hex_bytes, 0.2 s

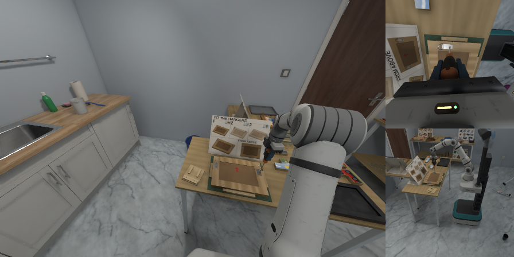R 430 540 530, -1 100 0, -6 0 -100, 32. Base. Camera 1531, 0 55 83, 100 0 0

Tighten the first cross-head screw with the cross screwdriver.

8008008007F7800436FE7800800800
